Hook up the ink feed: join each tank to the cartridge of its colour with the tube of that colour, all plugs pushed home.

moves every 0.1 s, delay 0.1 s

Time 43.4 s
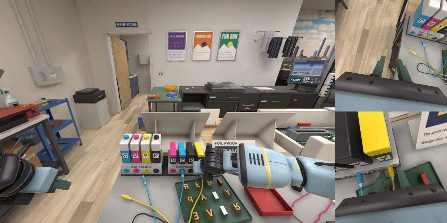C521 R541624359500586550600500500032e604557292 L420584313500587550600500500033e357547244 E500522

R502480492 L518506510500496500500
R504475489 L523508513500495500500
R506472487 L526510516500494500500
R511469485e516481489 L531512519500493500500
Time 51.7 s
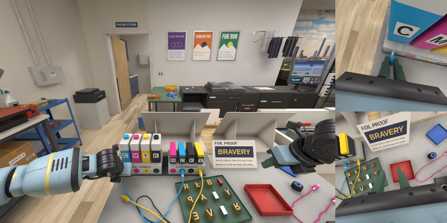C521 R591583333500586550600501500032e641545247 L448624357500587550600500501013e387561286 E500522

L501500505
L501501506
L501501506
L501501507501501500500
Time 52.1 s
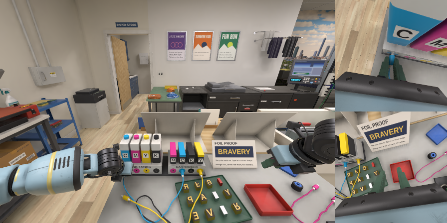C521 R591583333500586550600501500032e641545247 L448624358499587549600500501013e388561287 E500522

L501501508
hold
hold
hold
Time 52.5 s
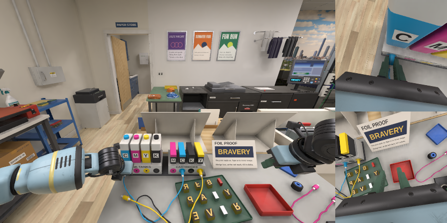C521 R591583333500586550600500500032e641545247 L448624359499587550600501500013e388561287 E500522

L501500503
L500500501
L500500500
L501500499
L501500498
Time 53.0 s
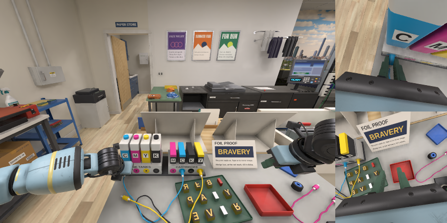C521 R591583333500587550600501500032e641545247 L448624359500587550600500500013e388561286 E500522

hold
hold
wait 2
L500500500500500500500
hold
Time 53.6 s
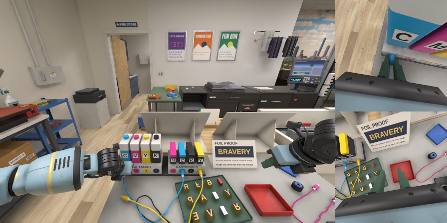C521 R591583333500587550600501500032e641545247 L448624359500586550600500500013e388561286 E500522

hold
hold
L500500499500500500518
hold
hold
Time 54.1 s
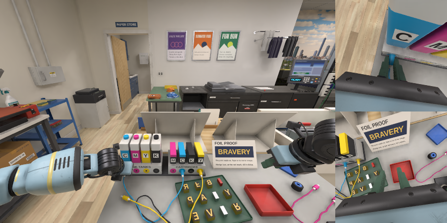C521 R591583333500587550600501500032e641545247 L448624359500586550600500500020e388561286 E500522

hold
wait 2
L500495498
L500490495
L500484492500498500500
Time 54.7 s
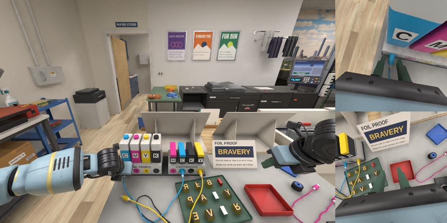C521 R591583333500587550600501500032e641545247 L448624358500586550600500500031e387561286 E500522

L500481490500497500500
L502478486500494500500
L503479484499490500500
L505482483500487500500
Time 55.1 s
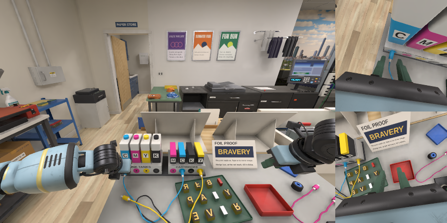C521 R591583333500586550600501500032e641545247 L448616354497586550600500505031e385558285 E500522

L507487483500486500500
L507490484500485500500
L507494486499484500500
L508498487499484500500
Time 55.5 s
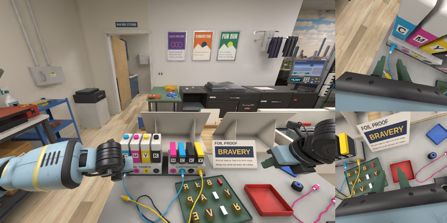C521 R591583333500586550600501500032e641545247 L451609347487586549597500526031e388555287 E500522

L508500488500485500500
L507501488500485500500
L507501488500484500500
L507503489500484500500
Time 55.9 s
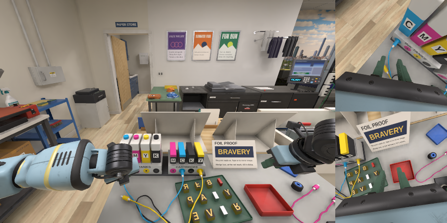C521 R591583333500587550600500500032e641545247 L454609341477587544588500547031e394556291 E500522

L507504490500485500500
L506505490499485500500
L506505490499485500500e516497508
L506506490500485500500e516491508
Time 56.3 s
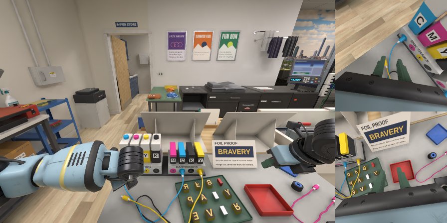C521 R591583333500587550600500500032e641545247 L457610336467587537575500567031e401558294 E500522

L506507491500484500500e516490507
L505508492500484500500e516492506
L505509493500485500500e516493506
L504510495500487500500e514493505
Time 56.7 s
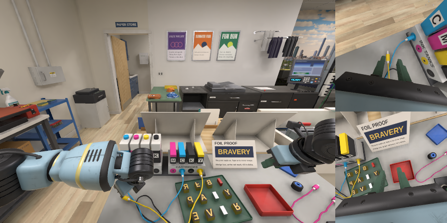C521 R591583333500586550600501500032e641545247 L459614333459587528557500582031e408555298 E500522

L504510496500488500500e513493504
L503508498500490500500e511494504
L502508499499492500500
L502506499499494500500e506500502
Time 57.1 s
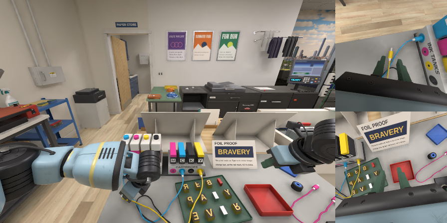C521 R591583333500586550600501500032e641545247 L461618331454587521541500591031e414552300 E500522

L502503500500496500500
hold
L500501500500499500500
hold
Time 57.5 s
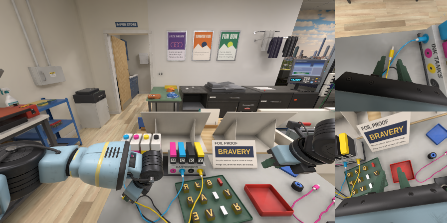C521 R591583332500586550600501500032e641545247 L462619330453587517535501594031e416552300 E500522

L500500500
L500500500500500499494
L499500500
L497501500
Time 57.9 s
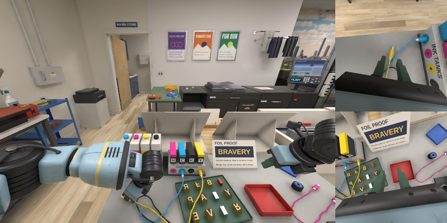C521 R591583332500586550600501500032e641545247 L462619331453587517534500594025e416552300 E500522

L496501501500501500500
L495501501500501499500
L493501502499501498500
L492503503
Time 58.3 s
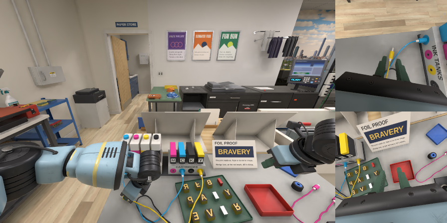C521 R591583332500586550600501500032e641545247 L460620331454587517535500594025e414552300 E500522

L490504503499501498500
L489504503
L488503504500501498500
L489503504499501497500
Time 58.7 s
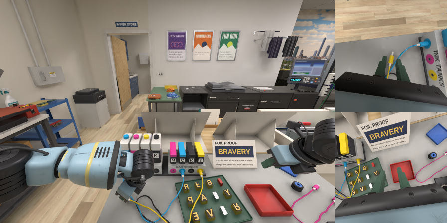C521 R591583332500586550600501500032e641545247 L456621332457589517536500593025e409552298 E500522

L489504503
L489505503499500498500
L490506504499501498500
L491507505500501498500
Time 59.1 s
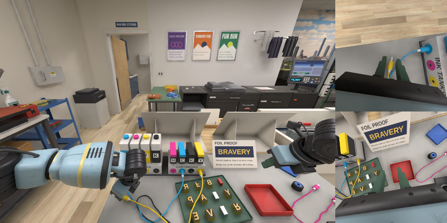C521 R591583332500586550600501500032e641545247 L451623334460590516537500593025e404553296 E500522

L493509503500500498500
L496510502
L500511501
L504511499
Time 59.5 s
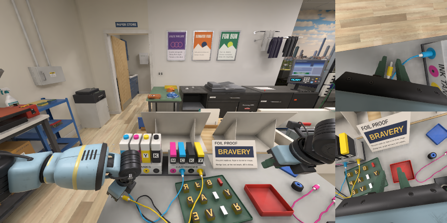C521 R591583332500586550600501500032e641545247 L448626335462591516538500593025e402555295 E500522

L508509496
L510506495
L511503496500501500500
L509501497
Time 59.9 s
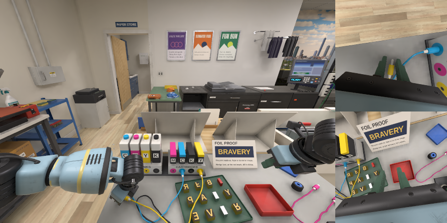C521 R591583332500587550600501500032e641545247 L451630334462591516538500593025e404557296 E500522

L508500498
L507501498
L505500498
L503500499
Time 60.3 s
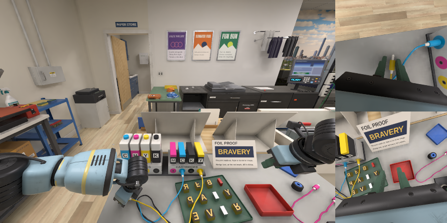C521 R591583332500586550600501500032e641545247 L455630333462591516538500592025e407557297 E500522

hold
L501500500
hold
hold
hold
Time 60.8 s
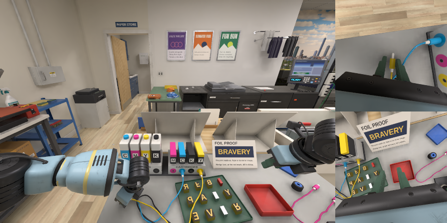C521 R591583332500586550600501500032e641545247 L455630332463591516538500592025e407558297 E500522

L501500500500499500500
L502500501500498500500
L503500501500496500500
L504500501500494501500
L504500500500494501500
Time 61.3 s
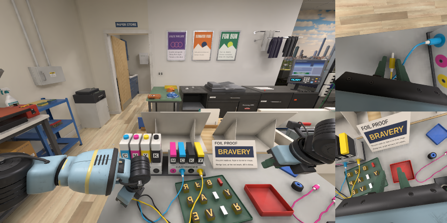C521 R591583332500586550600501500032e641545247 L456630333462591515535500594025e408558298 E500522

L503500500500495500500
L502500500
hold
hold
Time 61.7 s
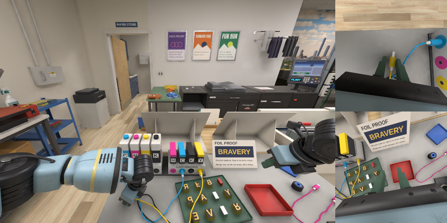C521 R591583332500586550600501500032e641545247 L457630333461591512528500596025e411559298 E500522

L502500499
L503499498500500500475
hold
L500500500
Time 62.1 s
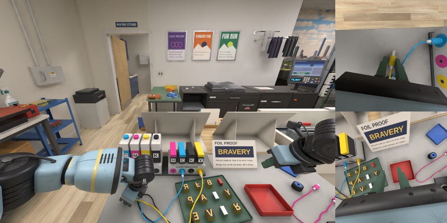C521 R591583332500586550600501500032e641545247 L458630332461591512529500596015e411559298 E500522

hold
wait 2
L499497500
L499493500
L500488501500501500500
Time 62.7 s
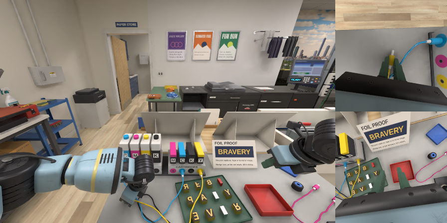C521 R591583332500587550600501500032e641545247 L458630332461591512529500596013e411558298 E500522

L501484501500502501500
L502479501500505501500
L503477502501508500500
L504478504501512500500
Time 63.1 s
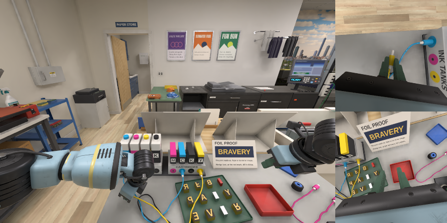C521 R591583332500586550600501500032e641545247 L458623333460591514532500595013e410555298 E500522

L504482506501514501500
L505486507501515501500
L506490507501516501500
L507493506501516501500
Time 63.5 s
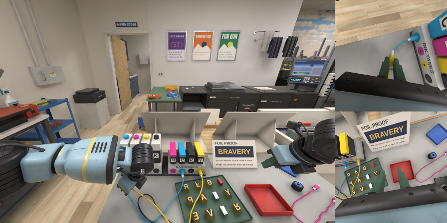C521 R591583332500586550600501500032e641545247 L460615335463590523550499586013e409549298 E500522

L506496507501516501500
L506497508501516501500
L506498508501516501500
L507499508501516500500
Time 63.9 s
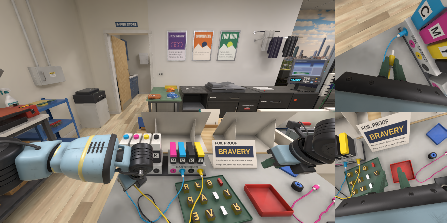C521 R591583332500586550600501500032e641545247 L463613338469589532570499572013e408547298 E500522

L507500509501515500500
L507500509501515501500
L507501508501516501500
L507502508501516501500
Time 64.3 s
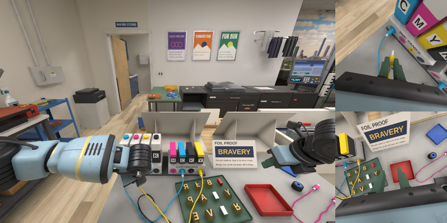C521 R591583332500586550600501500032e641545247 L466613342476589540584499554013e407547297 E500522

L506503508501516501500e497497498
L506504509501516500500
L506504509501516500500
L506508509501516501500
